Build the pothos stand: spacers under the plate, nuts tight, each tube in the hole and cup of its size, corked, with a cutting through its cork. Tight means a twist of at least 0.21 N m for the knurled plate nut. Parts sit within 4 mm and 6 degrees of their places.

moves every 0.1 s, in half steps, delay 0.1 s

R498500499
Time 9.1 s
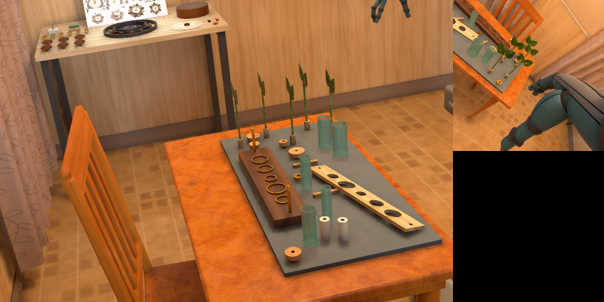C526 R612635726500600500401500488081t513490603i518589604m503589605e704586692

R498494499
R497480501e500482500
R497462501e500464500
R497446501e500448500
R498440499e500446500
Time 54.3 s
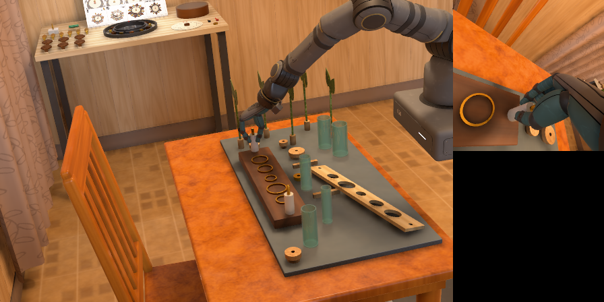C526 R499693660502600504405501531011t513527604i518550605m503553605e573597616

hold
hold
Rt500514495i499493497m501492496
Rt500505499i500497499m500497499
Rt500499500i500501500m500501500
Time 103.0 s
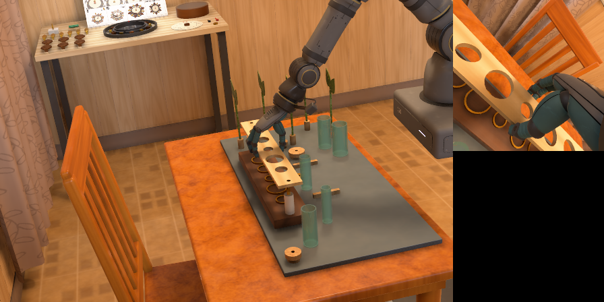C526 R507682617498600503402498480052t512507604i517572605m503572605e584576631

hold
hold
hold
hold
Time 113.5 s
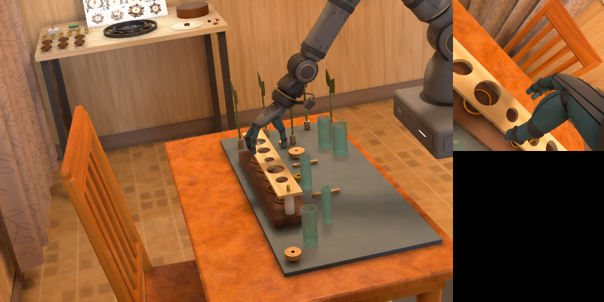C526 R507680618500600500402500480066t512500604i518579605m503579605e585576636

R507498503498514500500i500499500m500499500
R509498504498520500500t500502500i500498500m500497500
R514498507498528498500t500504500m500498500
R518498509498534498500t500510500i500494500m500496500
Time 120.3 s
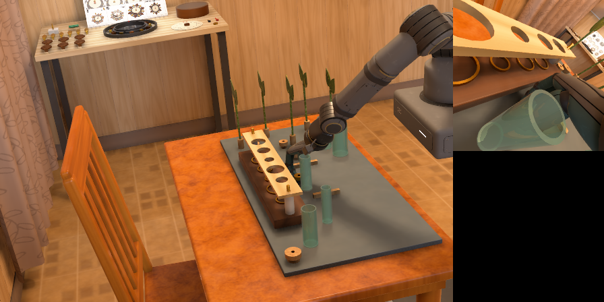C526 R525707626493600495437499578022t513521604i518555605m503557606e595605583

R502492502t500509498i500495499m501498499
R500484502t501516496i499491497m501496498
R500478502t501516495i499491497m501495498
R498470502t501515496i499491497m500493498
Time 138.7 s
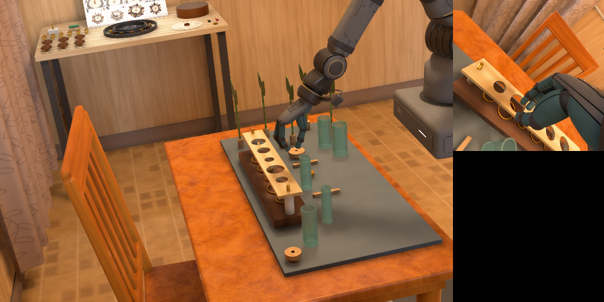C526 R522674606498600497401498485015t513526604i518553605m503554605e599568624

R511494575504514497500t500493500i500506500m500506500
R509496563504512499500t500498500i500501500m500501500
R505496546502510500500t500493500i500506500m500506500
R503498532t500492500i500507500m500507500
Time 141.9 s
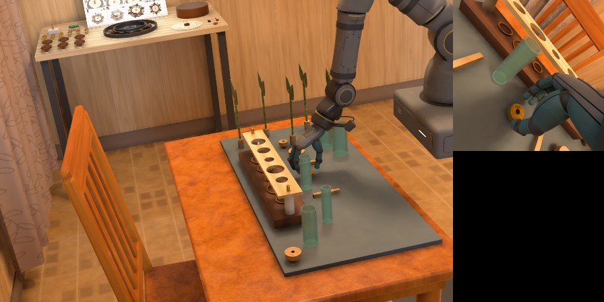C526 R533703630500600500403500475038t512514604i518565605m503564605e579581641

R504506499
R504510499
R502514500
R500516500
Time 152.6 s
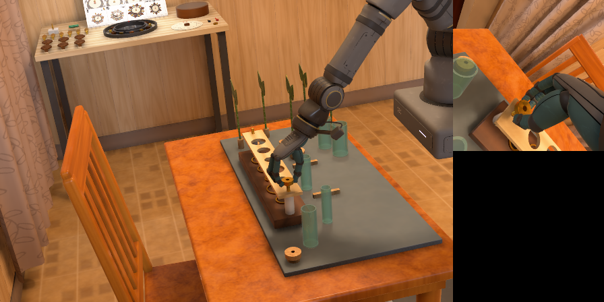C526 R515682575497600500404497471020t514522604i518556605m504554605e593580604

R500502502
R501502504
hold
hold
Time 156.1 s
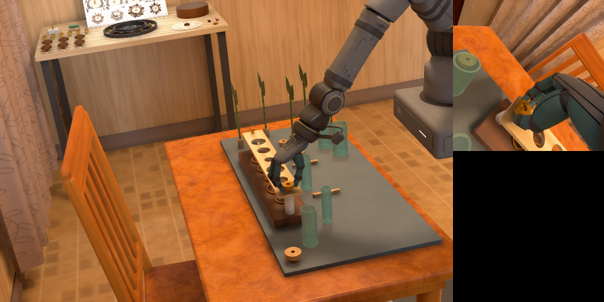C526 R516685575497600500404497471021t513522604i518557605m503554605e592581603

hold
R500502502t500505499i500497499
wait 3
R500500502500506500500
R500500502500512500500
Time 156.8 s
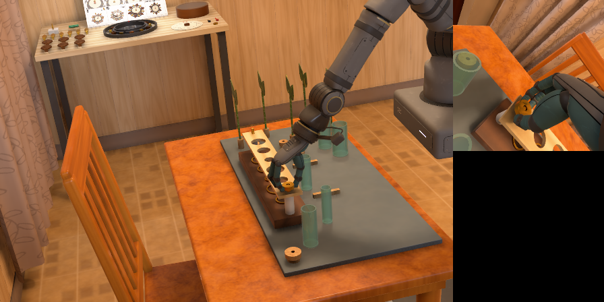C526 R515685575497600500404497471021t513522604i518557605m503554605e592582603

R500500502500522500500t500506499i500496499
R500500502500530500500i500495499m500497499
R500500502500538500500t500507499
R501500504500542500500i499495499
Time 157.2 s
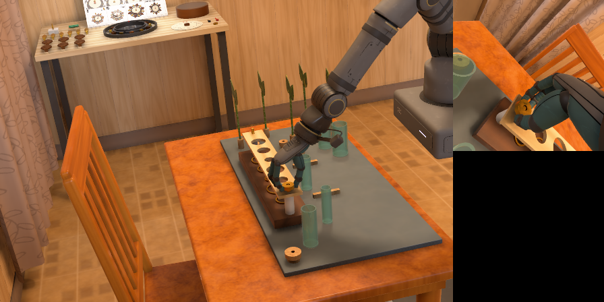C526 R516685575497600500401497484020t512523604i519556605m503554605e596584597

R501500504500544500500
R498498502500544500500t501506499
R498500502500546500500
R498500502500546500500
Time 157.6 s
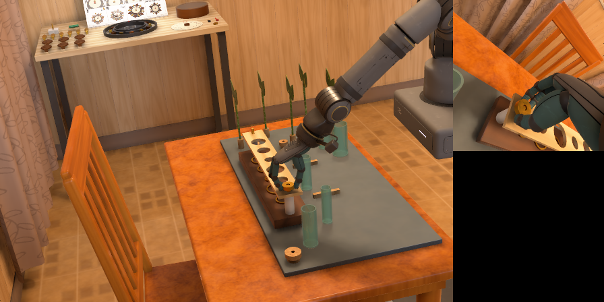C526 R516685575498600501401498510020t512523604i518557605m503554605e605591586

R498500502500544500500
R498500500500544500500
R498500502500544500500
R500500502500544500500
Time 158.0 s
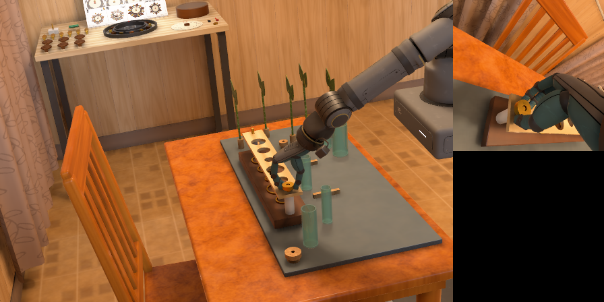C526 R516685575498600501407498536020t512522604i518556605m503554605e610601578

R498500502500544500500
R498502500500544500500
R498500500500544500500
R498500500500544500500t502508498
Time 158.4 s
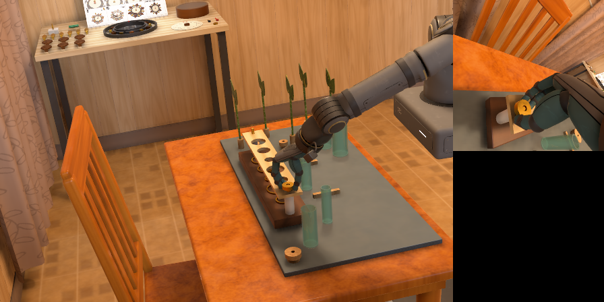C526 R516685575499600501420498560020t512522604i518556605m503554605e611609575

R498500502500544500500
R498500502500544500500
R498500502500544498500
R498500502498544498500
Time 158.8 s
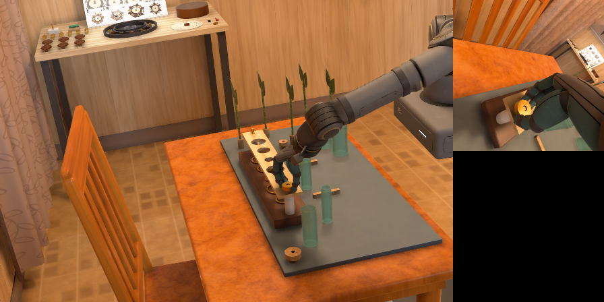C526 R516685575499600502438498579020t512522604i518556605m503554605e607615575

R498500502498544500500
R498500502498544500500
R498498502500544500500t503508498
R498498502500544498500
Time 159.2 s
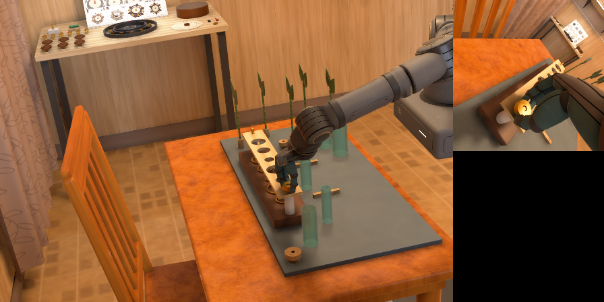C526 R516685575499600501461499592020t512522604i518556605m503554605e601619577

R498498502500544498500
R498498502498544500500
R498498502498542500500
R498498502498538500500
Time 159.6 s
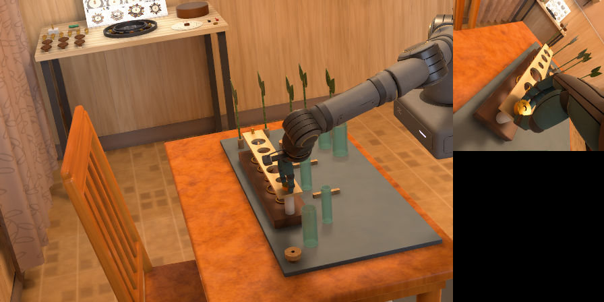C526 R516685575500600501487499599020t512522604i518556605m503554605e593623581

R498498502498530498500
R499498504498522500500
hold
R498498502500506500500
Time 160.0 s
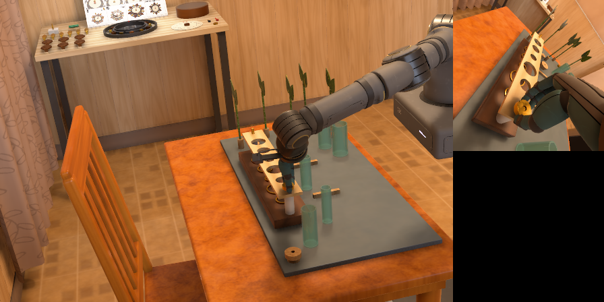C526 R516685575499600501505499600020t512522604i518556605m503553605e586626586

hold
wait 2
Rt503506499i500497499m500499500
Rt501502500i500499500
Rt500499500i500501500m500501500
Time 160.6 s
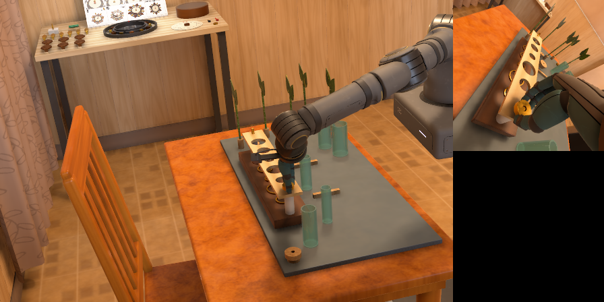C526 R516685575500600501506499600021t512521604i518556605m503554605e584626587

Rt500499500i500501500m500501500
Rt500498500i500502500m500502500
Rt500498500i500503500m500503500
R500500502t500495500i500506500m500508500
Rt501494500i500507500m500510500
hold
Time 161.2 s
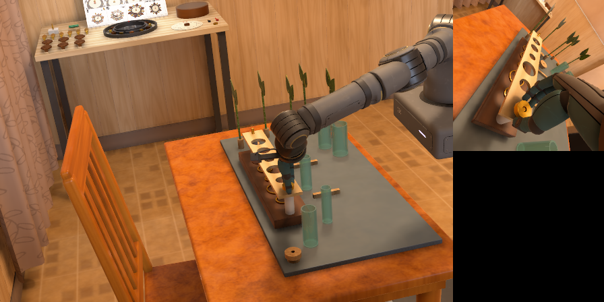C526 R515685575500600501506499600031t512517604i518561605m503560605e584626587

hold
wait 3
R498500502
R498502502500498500500
R498502502498494500500
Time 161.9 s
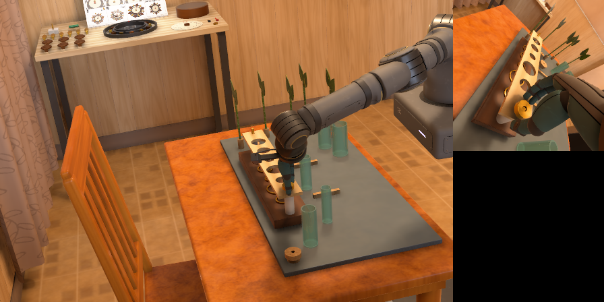C526 R515685575500600501506499600040t513513604i518565605m503566605e584626587

R498500502498484500500
R500498502500470500500e546484466
R500498502500456500500e561482457
R500498502500438500500
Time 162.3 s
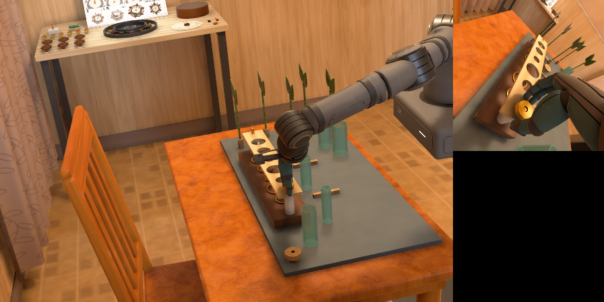C526 R515685575500600500495500600040t513513604i518565605m503566605e587625584

R500496502500424500500
R500498502500414500500
R500498500500410502500
R500498502500408502500
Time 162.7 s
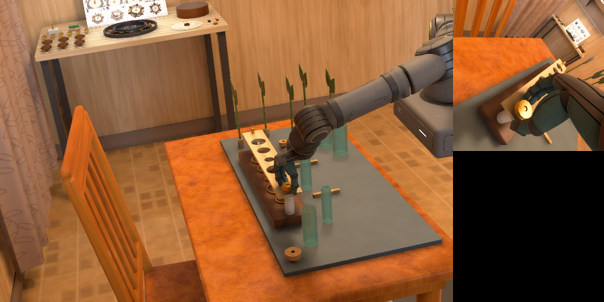C526 R515685575500600500452500588040t513513604i518565605m503566605e601619577

R500500502500408502500
R500500502500408500500
R500500502500408500500
R500500502500408500500
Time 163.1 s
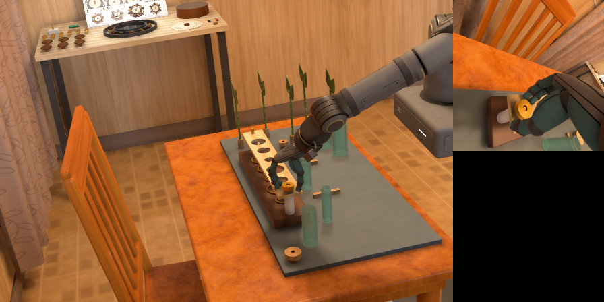C526 R515685575500600500413500549040t513513604i518565605m503566605e610608576

R501500504500408500500
R500500502500408500500
R500498502498408500500
R500496498498410500500
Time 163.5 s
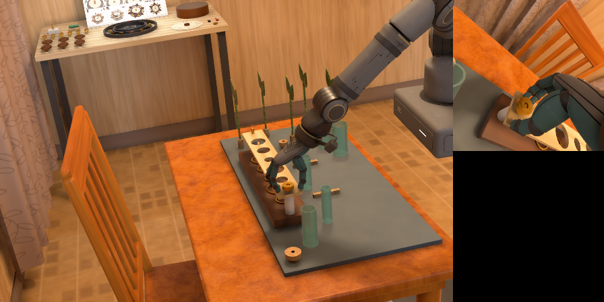C526 R516686576501600501400501496040t513513604i518565605m503566605e602590587

R500494498498412500500
R497494496498412500500m501500500
R496494499498412498500
R494494499496410499500i499500500
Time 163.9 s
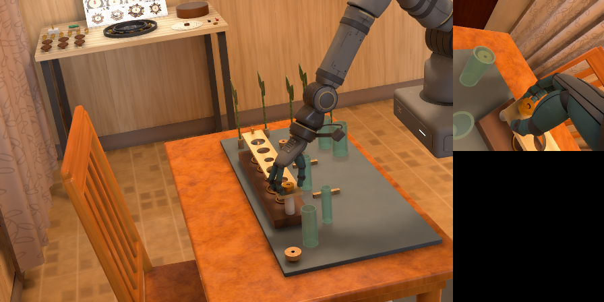C526 R517686575500600502416501446040t513513604i518565605m504566605e584581615

R494494501496410499500
R495496503496408499500
R493496506498408498500m499500500
R493498507498408498500i501500500
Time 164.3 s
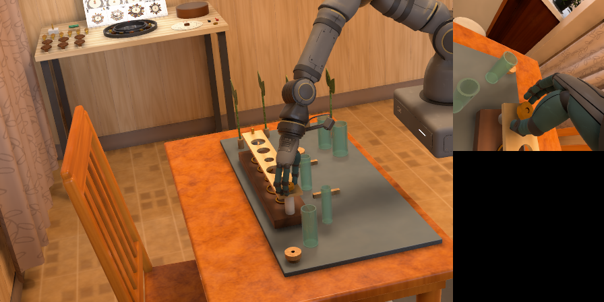C526 R516685574499600501456500410040t513513604i517566605m504565605e572590640

R495500507497408496500
R497502507497410496500
R499502504500412498500
R500502502500420500500
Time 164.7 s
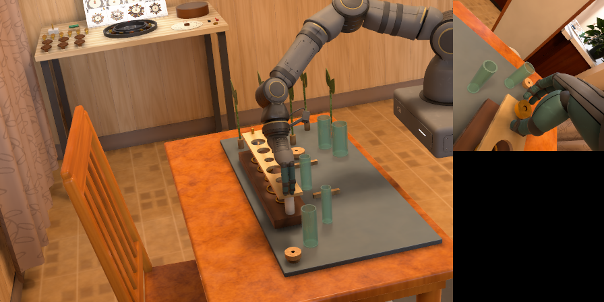C526 R515685575500600500510500400040t513513604i518565605m503565605e565606649

R500500502500432500500
R500500502500448500500
R500500500500464500500
R502500500502480500500
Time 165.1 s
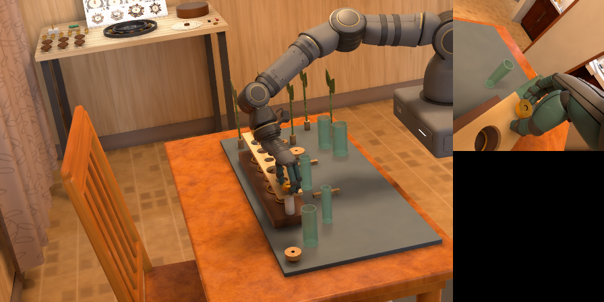C526 R515685575500600499547499412040t513513604i518565605m503565605e562616641

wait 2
R500498502500500500500
hold
Rt500501500i500499500m500499500
Rt500505500i500495500m500495500
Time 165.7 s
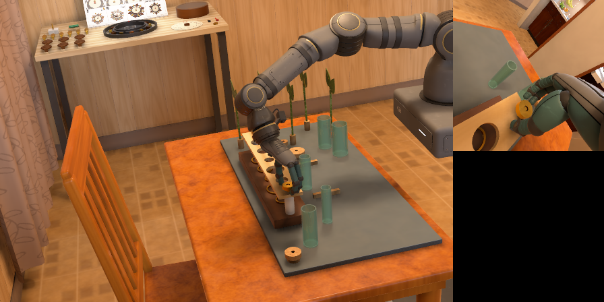C526 R515685575500600500553500415040t513513604i518565605m503565605e562618638

hold
Rt500505500i500496500m500495500
Rt500504500i500496500m500495500
Rt500504500i500496500m500495500
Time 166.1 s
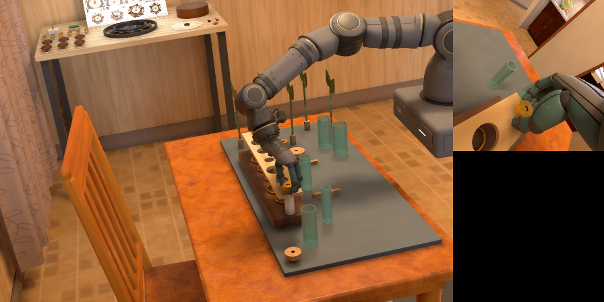C526 R515685575500600500553500415030t513518605i518560605m503560605e562618638

Rt500504500i500496500m500495500
Rt500504500i500496500m500495500
Rt499500500i500496500m501500500
R500500500500504500500t500504499i499499499m500499499
R500500500500508500500t500508498i499497499m500498499
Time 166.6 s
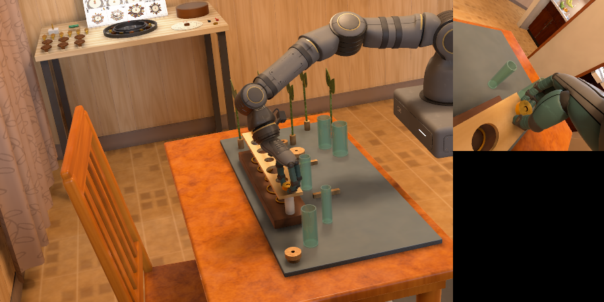C526 R515685575500600500553500415023t513520605i518556605m503556605e562618638

R500498500500518500500t500509498i499496499
R500498500500528500500i500496499m500497499
R500498500500540500500
R498498500498552500500
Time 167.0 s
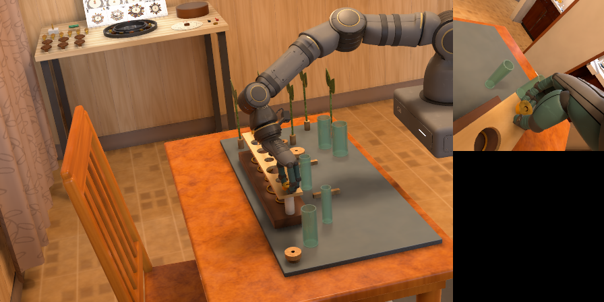C526 R515685575500600500542500409021t513522604i518556605m503555605e562616640

R498498502498560500500
R500498502498566500500
R500498502500566500500
R500498502500568500500
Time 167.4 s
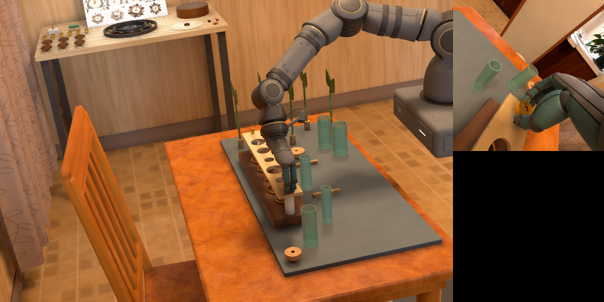C526 R516685575500600500508500400021t513522604i518556605m503555605e565609647

R500498500500568500500
R500498500500568500500
R500500500500566500500
R500500502500566500500
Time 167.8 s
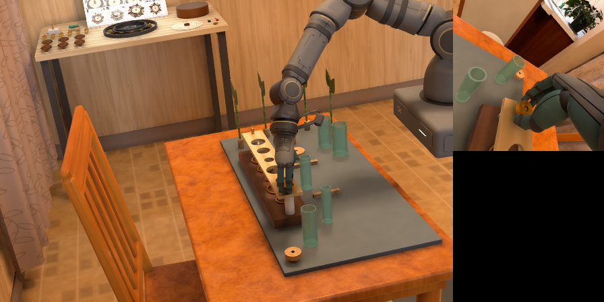C526 R516685575500600500468500405021t512522604i518556605m503556605e568598648

R500500502500568500500
R498500502500568500500
R500500502500568500500t502508498i499495499m501496499
R500500502500568500500t502509498
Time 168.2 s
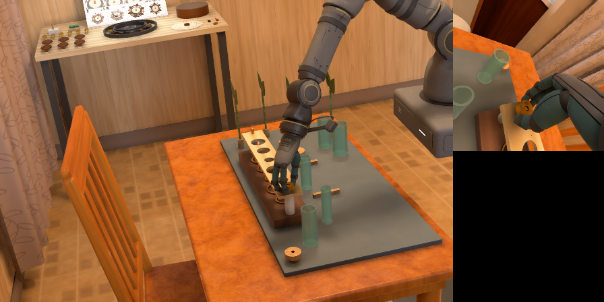C526 R516685575501600500433500426021t512523604i518556605m503556605e574587636

R500500502502568500500t502510498i499494499m500495499
R499500504502568500500i500493499
R499500504502568502500
R501500504502568502500t501509498
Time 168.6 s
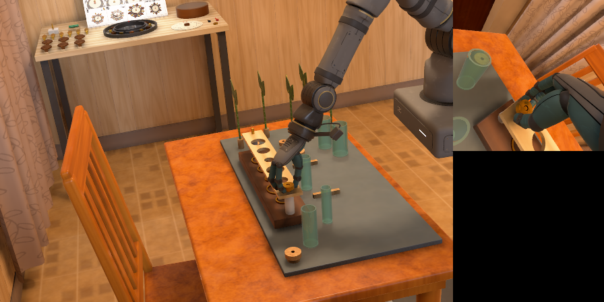C526 R516685575501600499409500459020t514523604i518556605m503556605e584581615

R501502504502568500500i499493498
R501500504502568500500
R498500502502568500500
R498500502502568502500t498509497
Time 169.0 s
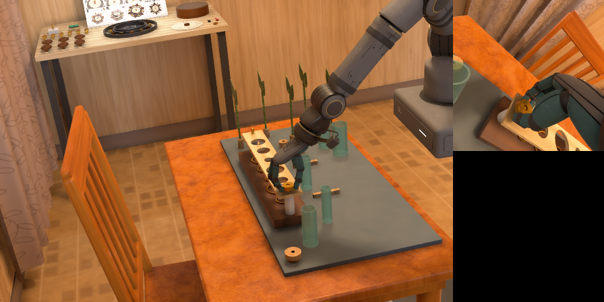C526 R516685575501600499400500498020t515523604i518556605m503555605e598586593

R500500502502566502500
R500498502502566502500t498509498i499494499m501497499
R500498502502568500500
R500500502502568500500t499507499i500495499
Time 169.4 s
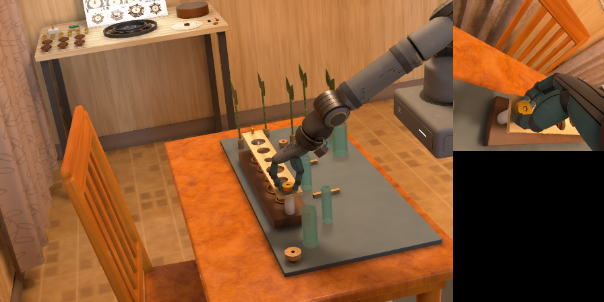C526 R515685575500600499407500537020t514522604i518556605m503555605e609600579

R501500504502568500500t499507498i500496499m500497499
R501500504502568500500e484564491
R501500504500568500500e471558498
R501500504500568500500t500508498
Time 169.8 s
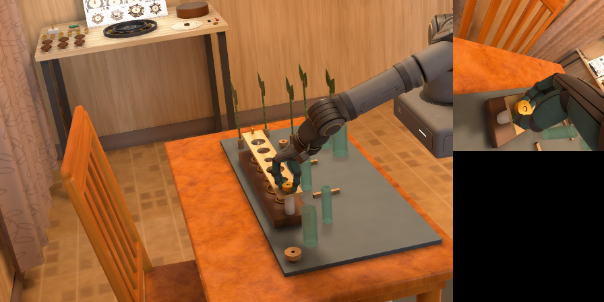C526 R515685575500600500430500571021t513522604i518556605m503555605e609612575

R501500504500568500500t500510498i499495499
R501500504500568500500i499494498m500496498
R501500504500566500500t500511497
R501500504500564498500
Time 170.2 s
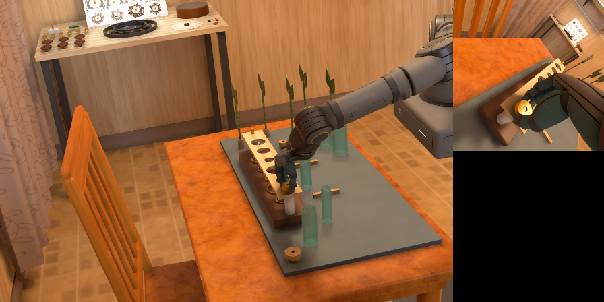C526 R515685575499600500464499593020t513522604i518555605m503555605e601620576

R501500504500558498500
R500500502498550498500
R500500502498536500500
R500498502498526500500
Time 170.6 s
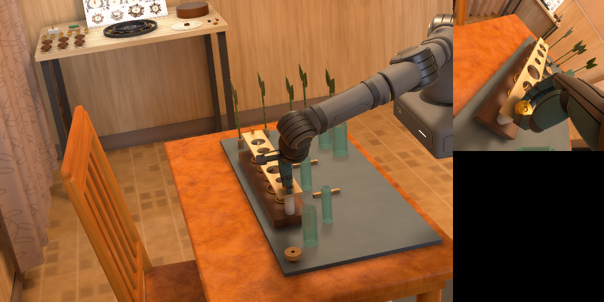C526 R515685575499600501497499600020t513522604i518555605m503555605e589625583

R503498504500514498500
hold
hold
hold
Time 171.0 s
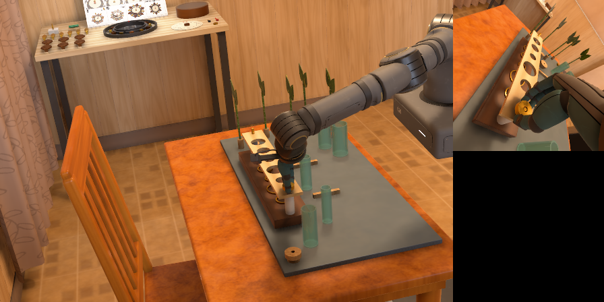C526 R515685575500600501506499600020t513522604i518555605m503555605e584627587

Rt500507498i500497499m500498499
Rt500502500i500499500m500499500
Rt500499500i500501500m500501500
Rt500499500i500502500m500502500
Rt500499500i500502500m500503500
R500500500t499498500i500503500m500503500
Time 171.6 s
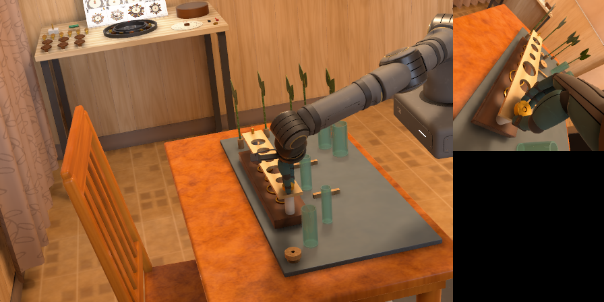C526 R516685575500600501506499600024t514519605i518556605m503555605e584627587

Rt499494500i500507500m500508500
Rt499493499i500508500m500508500
Rt500496500
hold
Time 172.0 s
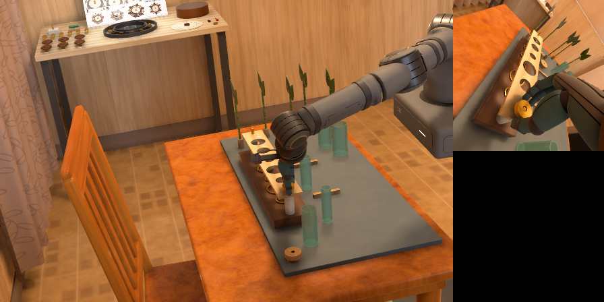C526 R516685575500600501506499600036t513514604i518563605m503563605e584627587

hold
hold
R500500502500498500500
R500500502500492500500
R500500500500480500500
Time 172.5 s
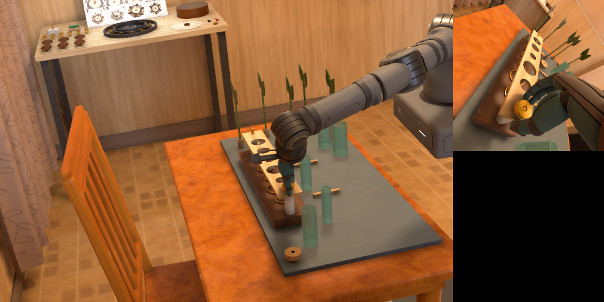C526 R516685575500600501505499600040t513513605i518565605m503565605e584627587

R500498500498462500500
R500498500500444500500
R500496502500424502500e595468446
R502498502500408502500e601460453
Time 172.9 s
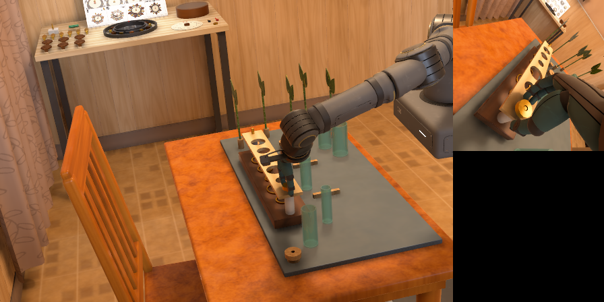C526 R516686575500600500481500598040t513513605i518565605m503565605e592624581

R500498502500398502500e597452464
R500498502500392500500e580438482
R499498504500392502500
R499500504500390502500
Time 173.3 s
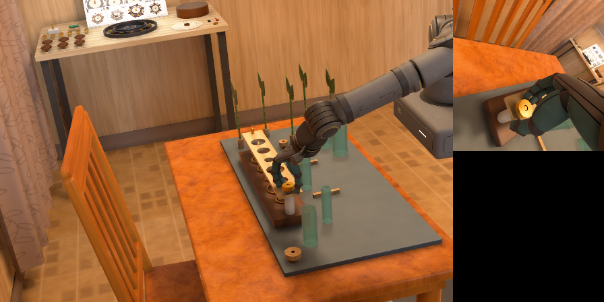C526 R516685575500600500429501570040t513513605i518565605m503565605e607616575

R501502506500392500500
R501502504500394500500
R501500504500398500500
R500500500500404500500
